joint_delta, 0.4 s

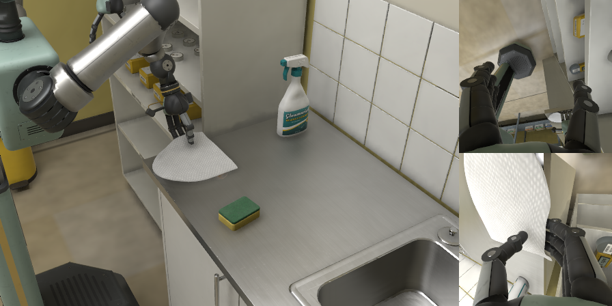R joints 124 5 -130 113 -72 17 93, 470 -153 940, 9 -43 -90, -1 90 -43, 19, tips 0 -22 145, 23 13 147, 0 14 147, -23 15 147. L joints 153 55 -135 116 -83 40 -66, 428 323 1107, -5 -13 -99, 90 -43 1, 126, tips 0 76 145, 23 -74 147, 0 -74 147, -23 -74 147. Torso joints 701. Camera -122 -1430 1875, 41 71 -58, 86 -50 0

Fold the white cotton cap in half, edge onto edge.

R497495501494500501501481t500509500i500490500m500491500r500491500
